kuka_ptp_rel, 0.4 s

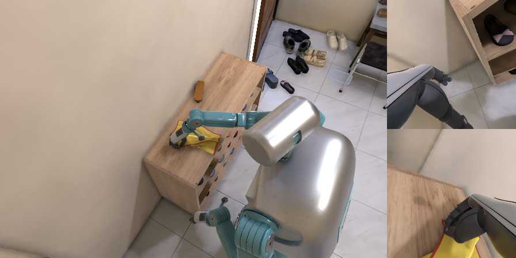R joints 56 11 -37 80 38 -68 -12, 637 -56 634, 1 0 -100, 70 71 1, 1, tips 16 42 122, 21 57 124, 4 59 124. L joints -3 24 -29 131 -13 -85 56, 342 191 543, -19 -7 -98, -92 -33 20, 96, tips 15 12 123, 21 -106 124, 4 -106 125. Torso joints 113. Camera 170 425 1853, 32 -42 -85, -86 -51 -7

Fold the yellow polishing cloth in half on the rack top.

R: PTP_REL {A1 -0.49, A2 0.56, A3 0.16, A4 0.70, A5 0.18, A6 -0.04, A7 -0.08}
R: GRIP(0.5)
R: SET_thumb({thumb_x 0.8, thumb_y 3.2, thumb_z -0.5})
R: SET_index({index_x 0.9, index_y -1.3, index_z -0.1})
R: SET_middle({middle_x 0.1, middle_y -3.6, middle_z -0.2})
